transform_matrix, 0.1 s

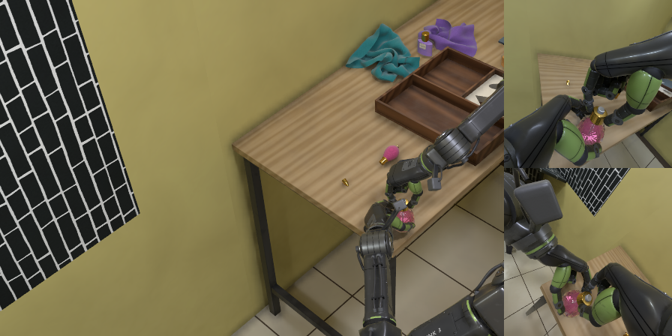R 479 30 86, 0 -1 -100, 89 46 0, 12, tips 15 28 124, 15 64 125, 7 45 62, -10 43 56, -22 42 51. L 479 34 35, -13 -78 -62, -99 17 0, 49, tips 16 -15 124, 24 -78 125, 6 -80 125, -10 -43 56, -22 -42 51. Base. Camera -341 1044 1484, 59 -42 -69, -66 -74 -12
right matrix: -0.462 0.887 -0.002 0.479 0.887 0.462 -0.005 0.030 -0.004 -0.005 -1.000 0.086; gripper: 0.012; thumb: 0.015 0.028 0.124; index: 0.015 0.064 0.125; middle: 0.007 0.045 0.062; ring: -0.010 0.043 0.056; little: -0.022 0.042 0.051
left matrix: -0.101 -0.986 -0.131 0.479 -0.609 0.166 -0.776 0.034 0.787 0.001 -0.617 0.035; gripper: 0.049; thumb: 0.016 -0.015 0.124; index: 0.024 -0.078 0.125; middle: 0.006 -0.080 0.125; ring: -0.010 -0.043 0.056; little: -0.022 -0.042 0.051
base: 0.000 0.000 0.000

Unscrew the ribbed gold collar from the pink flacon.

right matrix: -0.461 0.887 -0.004 0.479 0.887 0.461 -0.005 0.029 -0.003 -0.006 -1.000 0.086; gripper: 0.000; thumb: 0.014 0.039 0.121; index: 0.017 0.054 0.122; middle: 0.007 0.046 0.063; ring: -0.010 0.042 0.056; little: -0.021 0.041 0.052
left matrix: -0.105 -0.986 -0.130 0.478 -0.609 0.167 -0.776 0.034 0.787 -0.002 -0.617 0.035; gripper: 0.034; thumb: 0.015 -0.043 0.118; index: 0.023 -0.064 0.123; middle: 0.006 -0.066 0.121; little: -0.021 -0.041 0.052
